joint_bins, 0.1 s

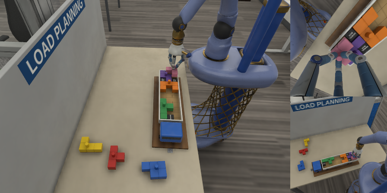R joints -47 10 -23 137 10 35 4, 326 139 129, -2 4 -100, 98 21 -1, 10, tips 0 -12 147, 12 7 147, -12 7 147. Torso joints 590. Base. Camera 452 1045 803, 4 -69 -72, -100 -6 1

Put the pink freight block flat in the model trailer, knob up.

129 129 128 129 129 126 127 0 128 128 128 128 128 128 128 128 128 128 128 128 128
